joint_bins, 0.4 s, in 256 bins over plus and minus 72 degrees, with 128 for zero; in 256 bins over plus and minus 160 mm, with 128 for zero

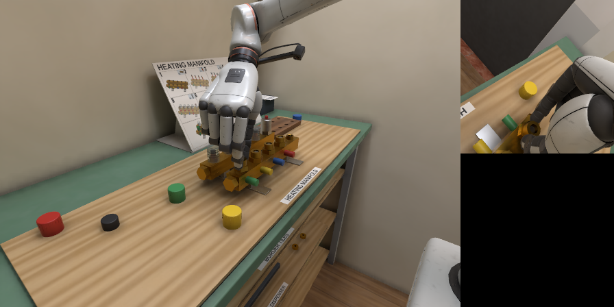R joints -1 16 92 0 107 -152, 528 127 96, 1 0 -100, -40 92 0, 8, tips 21 45 177, 22 87 179, 9 62 105, -14 57 93, -30 55 84. Torso joints 325. Base. Camera 209 499 321, 63 -66 -41, -73 -68 -2

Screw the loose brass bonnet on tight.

132 109 152 156 84 184 0 129 140 124 130 117 124 128 128 123 128 128 123 129 129 123 128 128 128 128
